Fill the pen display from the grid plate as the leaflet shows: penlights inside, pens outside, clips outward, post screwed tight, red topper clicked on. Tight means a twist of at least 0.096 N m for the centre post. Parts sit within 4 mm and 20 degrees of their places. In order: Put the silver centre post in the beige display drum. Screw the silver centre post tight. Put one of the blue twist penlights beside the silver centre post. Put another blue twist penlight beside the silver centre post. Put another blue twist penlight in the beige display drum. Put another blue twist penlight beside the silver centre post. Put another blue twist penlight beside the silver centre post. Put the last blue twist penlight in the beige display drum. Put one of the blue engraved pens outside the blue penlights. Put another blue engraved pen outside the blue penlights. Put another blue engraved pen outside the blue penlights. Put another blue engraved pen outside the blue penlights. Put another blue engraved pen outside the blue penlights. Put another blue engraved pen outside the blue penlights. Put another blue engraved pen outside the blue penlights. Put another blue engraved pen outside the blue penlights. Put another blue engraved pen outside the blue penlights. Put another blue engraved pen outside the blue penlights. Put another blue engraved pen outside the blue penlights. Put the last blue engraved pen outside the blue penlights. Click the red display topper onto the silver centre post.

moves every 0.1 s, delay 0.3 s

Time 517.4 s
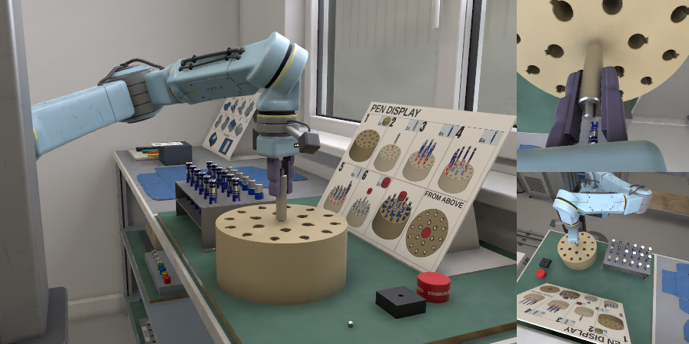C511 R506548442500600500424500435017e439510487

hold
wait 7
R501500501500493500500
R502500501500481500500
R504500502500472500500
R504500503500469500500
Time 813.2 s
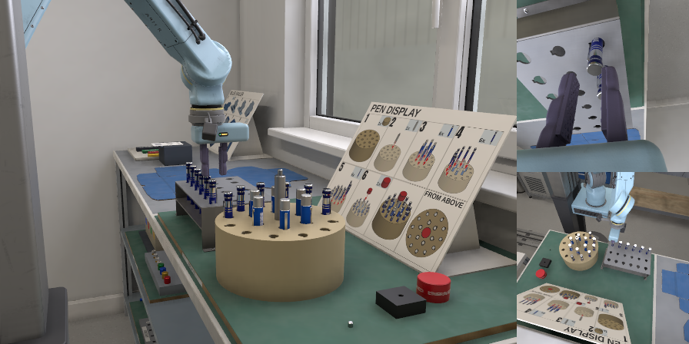C511 R475549481500600500407500464023e426443445

R500513500
R502512500
R502508500
hold
hold
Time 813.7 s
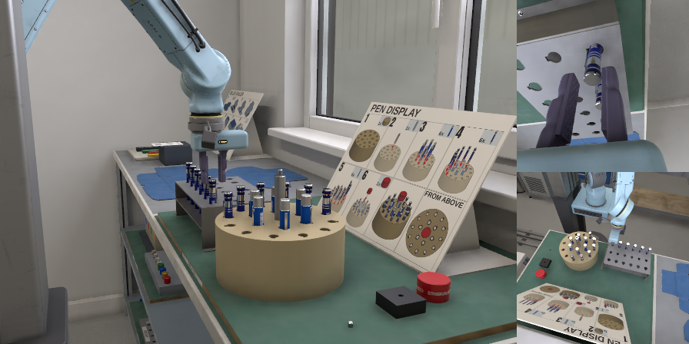C511 R474553481500600500407500464023e427444446

R500500500500501500486
hold
R500500500500500500500
hold
hold
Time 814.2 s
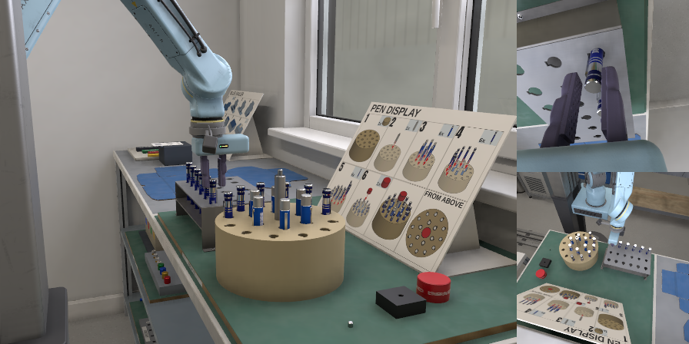C511 R475554481500600500407500464016e428445447

R500500500500500500495
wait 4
R500492500
R500483500
R499470500
R499462500
R500457500
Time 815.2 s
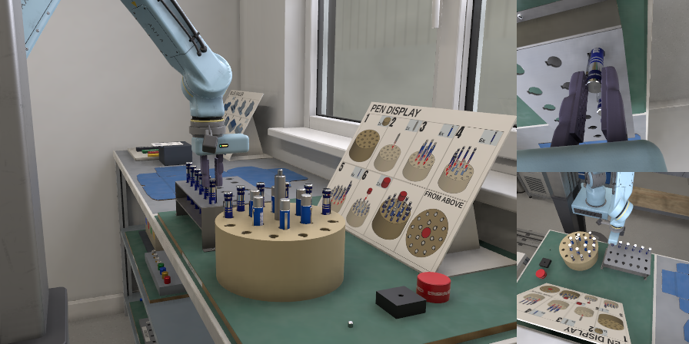C511 R475553481500600500407500464014e428445447

R500457499
R501457499500502500500
R501460497500506500500
R502464494500513501500
R503472490500520501500
